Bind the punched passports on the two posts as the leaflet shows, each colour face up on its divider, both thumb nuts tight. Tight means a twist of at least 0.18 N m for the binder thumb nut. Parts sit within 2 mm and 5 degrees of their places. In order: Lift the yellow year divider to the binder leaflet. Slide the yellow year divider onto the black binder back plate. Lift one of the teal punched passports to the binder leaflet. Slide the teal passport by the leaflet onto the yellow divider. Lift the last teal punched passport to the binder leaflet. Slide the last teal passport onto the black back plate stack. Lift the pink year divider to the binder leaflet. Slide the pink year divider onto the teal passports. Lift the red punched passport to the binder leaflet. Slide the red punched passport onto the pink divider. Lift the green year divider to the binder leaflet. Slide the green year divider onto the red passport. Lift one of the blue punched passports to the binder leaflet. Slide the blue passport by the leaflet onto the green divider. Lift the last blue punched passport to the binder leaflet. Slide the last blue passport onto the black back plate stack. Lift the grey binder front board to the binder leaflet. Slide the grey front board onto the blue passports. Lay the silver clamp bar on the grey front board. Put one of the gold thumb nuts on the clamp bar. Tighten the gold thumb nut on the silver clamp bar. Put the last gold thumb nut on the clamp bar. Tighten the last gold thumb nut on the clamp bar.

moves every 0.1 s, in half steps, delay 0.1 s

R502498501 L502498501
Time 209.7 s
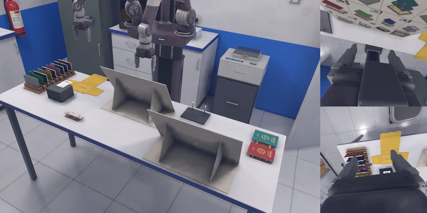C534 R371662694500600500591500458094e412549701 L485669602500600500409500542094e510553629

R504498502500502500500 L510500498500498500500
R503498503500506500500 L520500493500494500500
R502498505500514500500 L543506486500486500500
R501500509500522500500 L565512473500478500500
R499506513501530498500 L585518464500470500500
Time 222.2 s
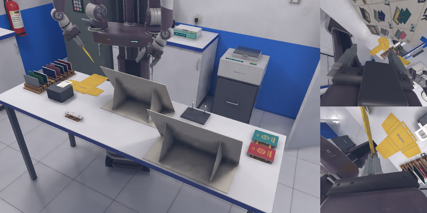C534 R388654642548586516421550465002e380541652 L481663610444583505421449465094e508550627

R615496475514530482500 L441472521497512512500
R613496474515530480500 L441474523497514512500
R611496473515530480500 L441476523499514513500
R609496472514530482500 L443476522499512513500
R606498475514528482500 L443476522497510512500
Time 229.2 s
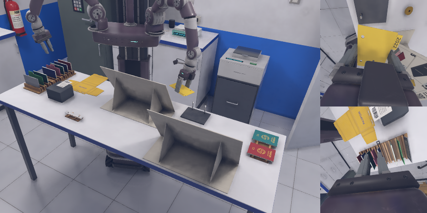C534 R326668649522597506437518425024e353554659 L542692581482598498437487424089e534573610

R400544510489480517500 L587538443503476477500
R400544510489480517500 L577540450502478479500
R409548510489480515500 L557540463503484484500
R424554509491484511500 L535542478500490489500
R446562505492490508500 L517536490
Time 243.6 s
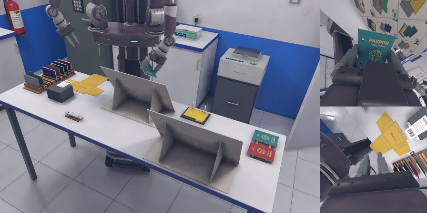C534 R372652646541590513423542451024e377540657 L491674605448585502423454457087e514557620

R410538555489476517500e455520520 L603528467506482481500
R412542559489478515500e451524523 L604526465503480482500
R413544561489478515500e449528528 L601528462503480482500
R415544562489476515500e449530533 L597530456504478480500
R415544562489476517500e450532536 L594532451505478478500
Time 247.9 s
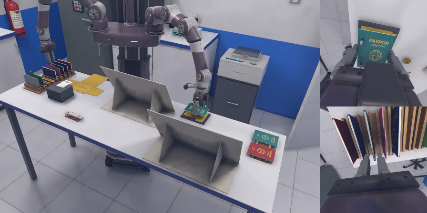C534 R313702684508600496453500412024e335579684 L564718567499600500451500413087e542604601

R499526502 L500524500
R500510500 L500516500
R502502501 L500510500
hold
hold
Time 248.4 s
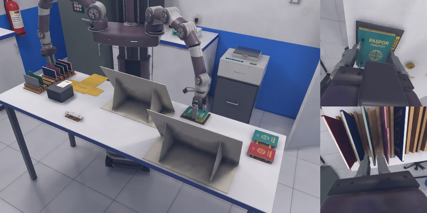C534 R313708684507600496453500412024e333585684 L564723567500600500451500413087e541610601

hold
R499498502500500500476 L500500500499500502514
hold
hold
L501498503
hold
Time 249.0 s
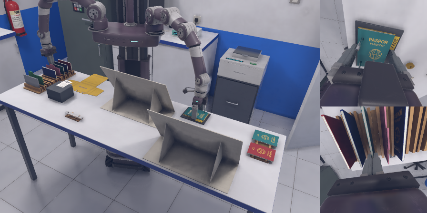C534 R313707684507600496453500412005e333585684 L564723567500600499452499413094e541610601

hold
hold
R502490501 L502494501
R502480501 L502484501
R502458501 L499464502
R502438501 L497444503
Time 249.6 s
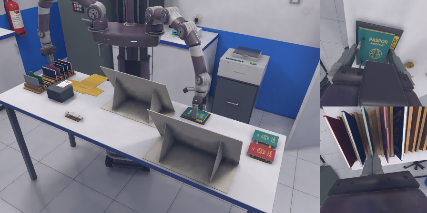C534 R313706684507600496453500412005e334583684 L564722567500600499451499413094e542608601

R502420501 L491428507499504502500
R502408501 L481422514500506504500
R508406497500502496500 L461428527500510511500
R519410491502504494500 L442438539497516516500
R538424477505508493500 L426448551497522518500
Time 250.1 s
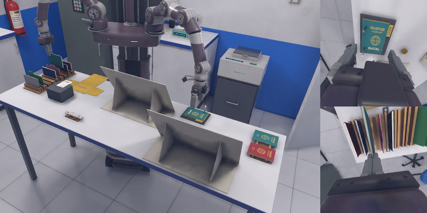C534 R313685684507600496453500412005e341566683 L560705570497600498448497415094e540590603

R559440464508514490500 L418452556496524520500
R577456452510518487500 L415456558497524523500
R589464444511520485500 L413456557496524524500
R592466441511520485500 L415456558496524524500
R591466443513522486500 L416454560495524522500
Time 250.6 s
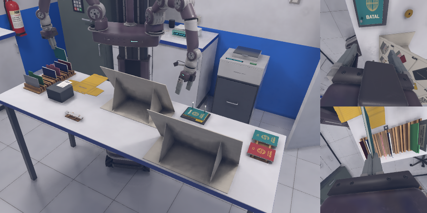C534 R329670674514599503442511419005e353552674 L539692583479598496433483428094e535573610

R591466443513522486500 L417454558495524522500
R591466443511522485500 L417456554498524521500
R591466443511522485500 L416460545499520519500
R591468443511522485500 L417462537497518518500
R592468441511522485500 L420464531497518516500
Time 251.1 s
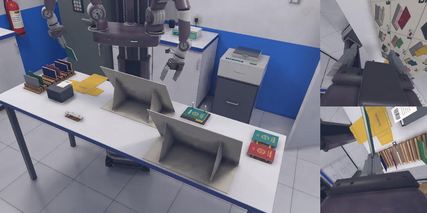C534 R353661659526596511430526433005e366544663 L517681597463593498424468443094e527562617

R593470444511524483500 L423464528497516516500
R598474452511524483500 L425466525497514516500
R603482461512526481500 L425466525497514516500
R607488467512528481500 L424464527496516514500
R609494472515530480500 L421464528496516514500
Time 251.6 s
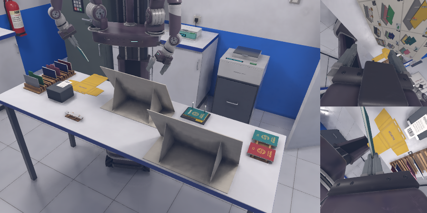C534 R378655645540590515423542453005e378540656 L497672603451587502421457456094e517556621

R610496475515530480500 L422464526498516514500
R610498475515530480500 L424464527497516516500
R611498473515530480500 L425464525497514516500
R611498473515530480500 L425466525496514514500
R611496473515530480500 L425464525496514514500
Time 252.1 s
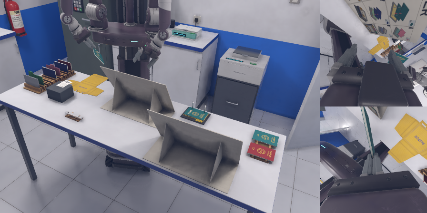C534 R407654638557581516421559481005e385542647 L476663609442581507421447468094e506550626

R609494474515530480500 L426466527497516516500
R601494475514528482500 L426468525497516516500
R593496476513526484500 L429472524496514514500
R570496484510520487500 L439484520498510510500
R543496490504514491500 L449498518499506508500
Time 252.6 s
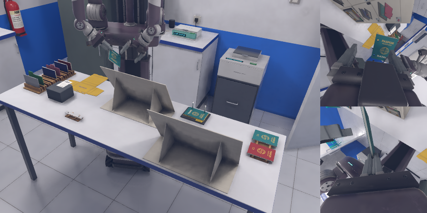C534 R434654632570570512429570508005e395546639 L457656615435575513424438480094e496547631

R519498495502508494500 L465508511
R507498499 L480510507
L490506502
hold
hold
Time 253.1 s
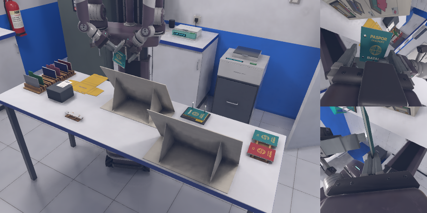C534 R440653630574567509433573515005e398547637 L449657618433573514426435482094e491549630

hold
hold
L497502503
L492508503
L488512503499502502500
L485516505
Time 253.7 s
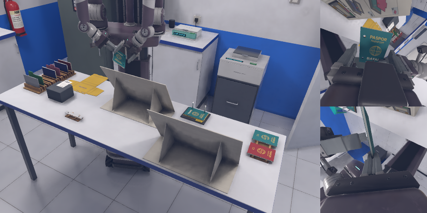C534 R440654630574567509433573515005e398547637 L448658618433573514426435483094e491550630

L485516505
L485512505
L490508504
L494504504
L498502504
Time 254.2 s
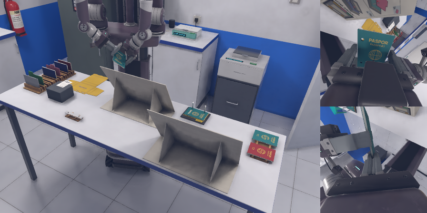C534 R440654630574567509433573515005e398547637 L444662618433572514426435483094e488553628

L501500503
hold
L502498501500500500482
hold
hold
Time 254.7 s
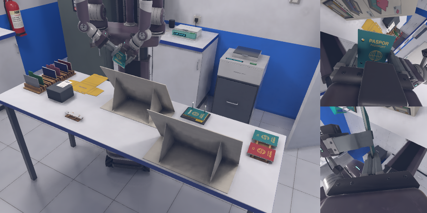C534 R440653630574567509433573515005e398547637 L444662618433573514426435483087e488554628

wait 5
R501500503500500500519
hold
hold
hold
R496494500
R489488500
